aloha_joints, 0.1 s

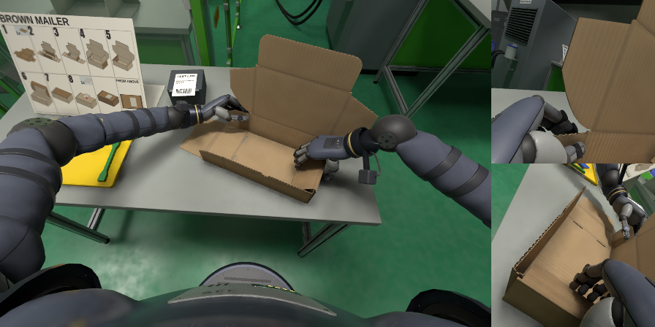R joints 35 55 -49 117 74 -62 -21, 432 -165 846, -2 -2 -100, 38 93 -2, 64, tips 15 8 125, 21 87 126, 4 88 125, -13 84 121, -27 84 109. L joints 66 32 -102 62 21 41 109, 603 36 863, -22 -89 -39, -87 36 -33, 0, tips 19 -45 122, 20 -58 125, 5 -52 125, -12 -47 119, -27 -53 110. Torso joints 678. Camera 118 4 1375, 53 3 -85, 6 -100 0
[1.146, 0.561, -1.775, 1.084, 0.368, 0.709, 1.899, 0.00, 0.019, -0.045, 0.122, 0.020, -0.058, 0.125, 0.005, -0.052, 0.125, -0.012, -0.047, 0.119, -0.027, -0.053, 0.110, 0.607, 0.962, -0.847, 2.046, 1.288, -1.087, -0.361, 0.67, 0.015, 0.008, 0.125, 0.021, 0.087, 0.126, 0.004, 0.088, 0.125, -0.013, 0.084, 0.121, -0.027, 0.084, 0.109, 0.678]

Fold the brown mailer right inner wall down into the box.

[1.141, 0.557, -1.783, 1.078, 0.364, 0.707, 1.902, 0.00, 0.012, -0.074, 0.105, 0.020, -0.036, 0.114, 0.005, -0.038, 0.116, -0.011, -0.044, 0.118, -0.027, -0.053, 0.110, 0.604, 0.960, -0.845, 2.042, 1.294, -1.076, -0.377, 0.66, 0.015, 0.009, 0.125, 0.021, 0.087, 0.126, 0.004, 0.085, 0.125, -0.013, 0.082, 0.121, -0.027, 0.086, 0.109, 0.678]
